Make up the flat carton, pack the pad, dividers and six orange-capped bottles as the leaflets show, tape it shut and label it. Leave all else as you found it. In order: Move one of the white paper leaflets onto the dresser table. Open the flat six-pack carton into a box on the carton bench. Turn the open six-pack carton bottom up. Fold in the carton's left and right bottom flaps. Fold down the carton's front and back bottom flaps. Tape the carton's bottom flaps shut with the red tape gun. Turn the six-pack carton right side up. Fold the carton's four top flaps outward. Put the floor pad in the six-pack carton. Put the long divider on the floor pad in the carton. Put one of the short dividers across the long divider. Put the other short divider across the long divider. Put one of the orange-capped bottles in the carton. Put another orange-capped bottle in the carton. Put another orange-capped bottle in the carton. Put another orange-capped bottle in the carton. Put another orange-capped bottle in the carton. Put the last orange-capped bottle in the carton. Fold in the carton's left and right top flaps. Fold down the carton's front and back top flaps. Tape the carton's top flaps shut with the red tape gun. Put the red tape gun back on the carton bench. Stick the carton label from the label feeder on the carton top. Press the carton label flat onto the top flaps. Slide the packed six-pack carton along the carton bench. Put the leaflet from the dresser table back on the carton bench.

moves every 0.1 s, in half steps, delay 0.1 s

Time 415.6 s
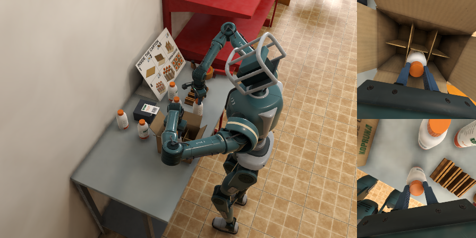C552 R524862571500600499461501592033e566778626 L491853499500600499592499462032e489781427

L500510500
L500510500
L500512500
L500512500
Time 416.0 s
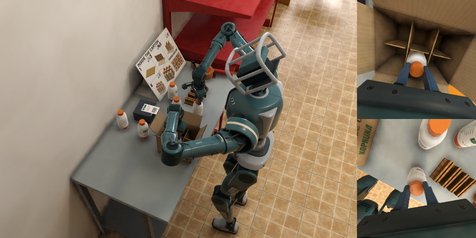C552 R524862571500600499461501592033e566778626 L491856499500600499592499462032e489783428

L500510500
L502510499
L502510499
L500510500
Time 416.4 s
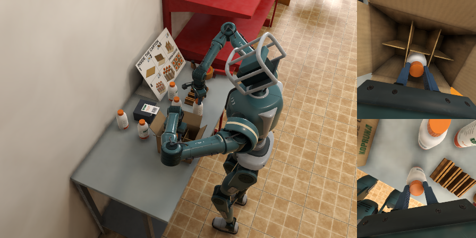C552 R524862571500600499461501592033e566778626 L491859499500600499592499462032e489784428

L500510500
L501508502
hold
L500500500
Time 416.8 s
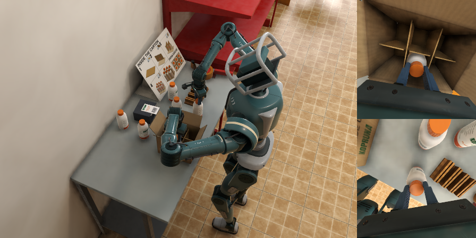C552 R524862571500600499461501592033e566778626 L491861500500600499592499462032e488785428

hold
hold
hold
L500500500
hold
L500502500
L500502500
L500498500
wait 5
L500500500500500500514
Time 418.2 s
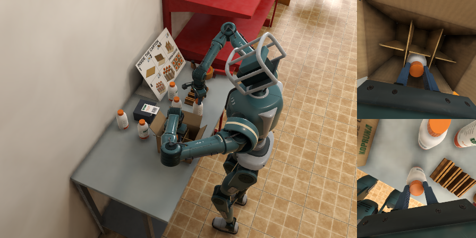C552 R524862571500600499461501592033e566778626 L491861500500600499592499462032e488785428

L500500500500500500504
hold
hold
L502502499500500500507
hold
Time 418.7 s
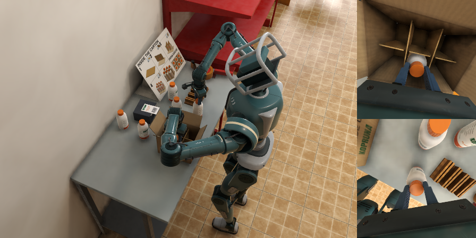C552 R524862571500600499461501592033e566778626 L491861500500600499592499462036e488785428

hold
hold
L500498500
L500484500
L499466498
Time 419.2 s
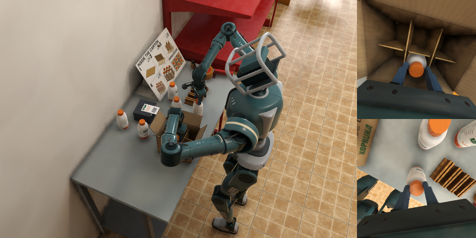C552 R524862571500600499461501592033e566778626 L492861499500600499592499462043e488785428

L499448498
L500434500
L499422503500498500500
L495418504500494500505
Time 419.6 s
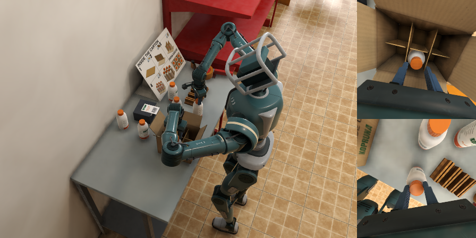C552 R524862571500600499461501592033e566778626 L492849499500600499593500462043e490779426

L486426508500484500500e508464503
R500498500 L477444512500474500500
R500486500 L470466517500468500500
R499468498 L467482518500466500500
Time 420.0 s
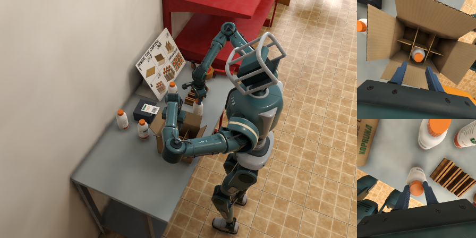C552 R524862571500600499461501592033e566777626 L488835501500600500597500475048e491774427

R499446498 L466492517500466500500
R500432500 L468496516500466500500
R501420502 L469498515500466500500
R501412502 L470500517498466501504
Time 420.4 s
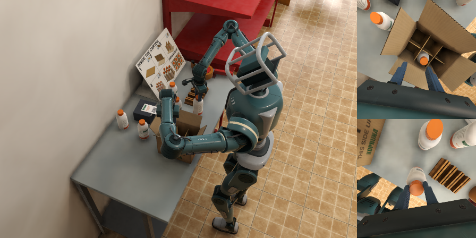C552 R524853570500600499461501592033e568774626 L482833504500600500600500497048e490773430

R500408500e524460494 L469500515498466501500
R498408494500498500500 L469500513501468502500
R496412486500492500500 L467502514501468502500e497494519
R497418477500488500500 L466502517500466500500
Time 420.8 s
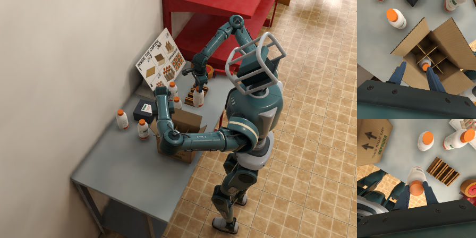C552 R524831570501600499460501592033e574764625 L475833508500600499597500525052e489772436

R497422467500484500500 L467500518500466500500
R498426455500478500500e487462469 L468500518501466502500
R497432442501472502500 L468500518501466502500
R496438434501468502500 L467502518500468500504
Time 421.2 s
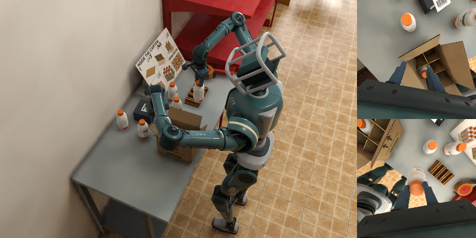C552 R524815562501600499448501585033e571757619 L468833512500600499588500548052e488772441

R494446429500466500500 L465504521500468500500
R491454428500468500500e463472453 L466504523501466502500
R489462422498468501500 L464504524501466502500
R485472417498470501500 L463504525500466500500
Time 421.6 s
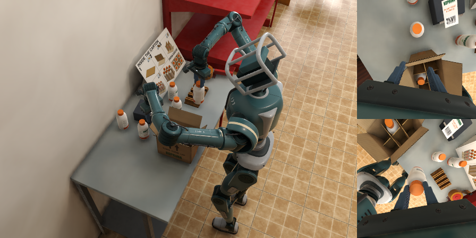C552 R523804547501600500429501570033e563751608 L461834517500600499573500568056e486773448

R482482416500472500500e453484435 L462508529500466500500
R478490416500476500500 L461514532501466502503
R478496416500476500500 L462524529501468502500
R478502416498476501500e455498430 L464536528500468500496
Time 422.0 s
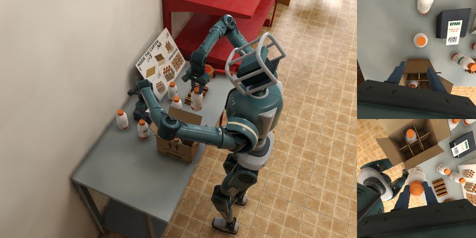C552 R519801529501600500416501555033e552749594 L453836523501600499554500584059e485776457

R477516421498478501500 L474554522500476500500
R477532425500482500500 L486564513501484502500
R484554442500486500500 L494560502501492502500
R492570460500490500500e472524469 L498546501
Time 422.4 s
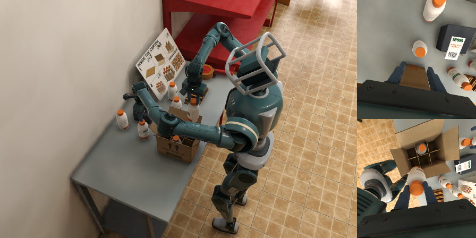C552 R514806513501600500409501541033e543752581 L448848527501600499540500592055e484782463

R495576478 L501526502
R497572488500498500500 L501510502
R498558496
R498544501 L499500498500498500500
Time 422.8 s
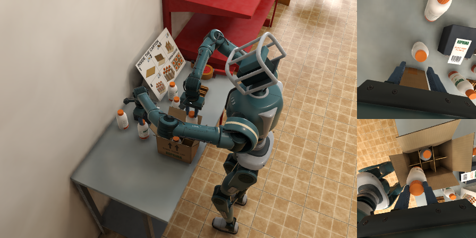C552 R513822508501600500407501538033e539758578 L448853527501600500539500592055e484784463

R499524503
hold
hold
hold
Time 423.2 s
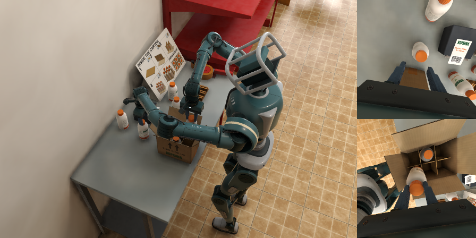C552 R513826509501600500407501538033e538759578 L448853527501600500538500592055e484783463

R502500499e504492498
R506502500 L499502503
R509506501 L497504503
R510508502 L497504503500500500503
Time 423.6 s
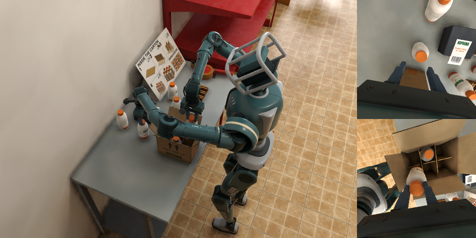C552 R514827509501600500407501538033e538758578 L447853527501600500539500592055e484784463

R507508501 L497504503
R503508501 L495506504500500500497
R500510500 L495506504
R501512502 L496506506
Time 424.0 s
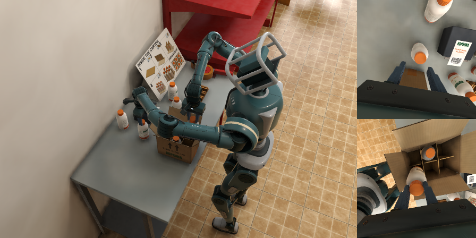C552 R515830509501600500407501538033e538759578 L447854528501600500538500592055e484785465

R503512501 L496506506
R500510500 L496506506
R500510500 L496506506
R500510500 L495508504
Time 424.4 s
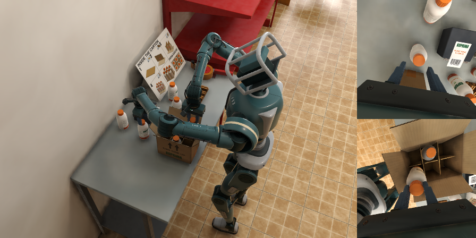C552 R515832509501600500408501538033e537760578 L446855529501600500539500592055e484786467

R502510499 L495508504500500500503
R501508497 L496506506
R502510499 L498506505500500500496
R500512500 L499508503
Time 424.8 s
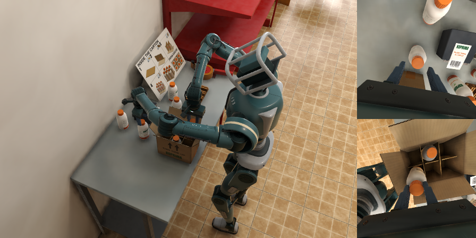C552 R515835509501600500407501538033e537762578 L445857530501600500539500592056e484787468

R501512502 L498510501
R500510500 L496510502
R500510500 L499510503
R500510500 L499510503
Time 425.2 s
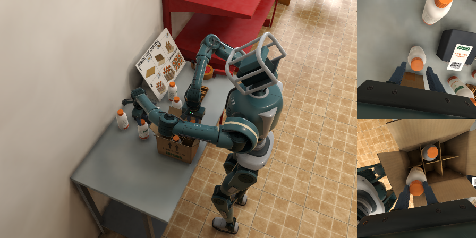C552 R515837509501600500407501538033e536763578 L444859531501600499539500592052e484788469

R502510499 L501510502
R502510499 L500510500
R500510500 L500508500
R501510502e501500497 L500508500
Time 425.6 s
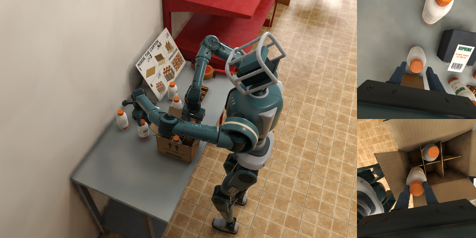C552 R515840509501600500407501538033e535764578 L444861531501600499539500592052e484790470

R501510502 L501508502e502498504
R500510500 L501508502
R500510500 L500504500
R500510500 L502506499
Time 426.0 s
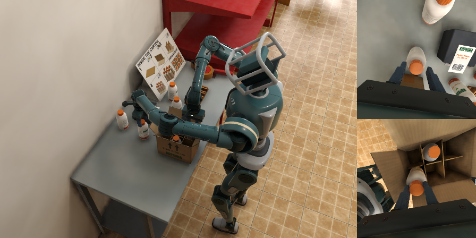C552 R515843509501600500407501538033e535764577 L444863531501600499539500592052e484790470

R500508500 L500504500
R500508500 L500504500
R500510500
R500510500
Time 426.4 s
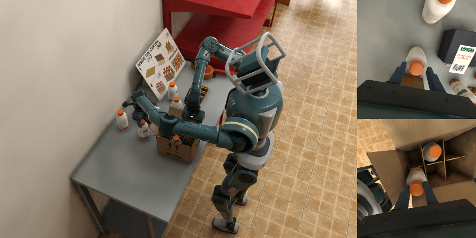C552 R515845509501600500407501538033e534766577 L444864531501600499539500592052e484790470

R500510500
R500510500
R500510500
R500510500
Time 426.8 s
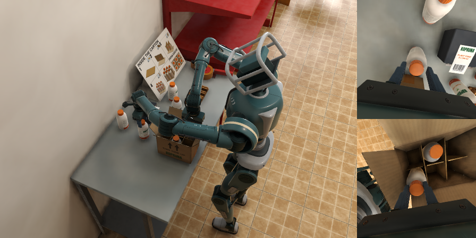C552 R515847509501600500407501538033e534767577 L444864531501600499539500592052e484790470

R500510500
R500510500
R500510500
R499510498
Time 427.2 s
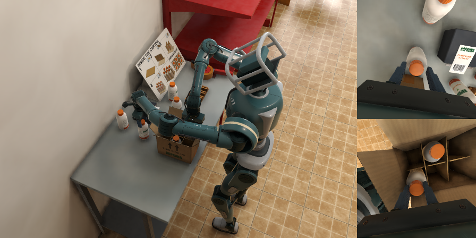C552 R515850509501600500407501538033e533768577 L444863531501600499539500592052e484790470

R499510498
R500510500
R501508502
R501508502
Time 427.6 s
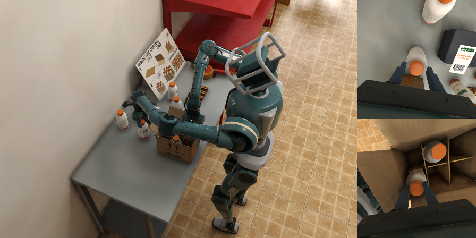C552 R515852509501600500407501538033e533770576 L444863531501600499539500592052e484790470

R500510500
R500510500
R500510500
R500510500
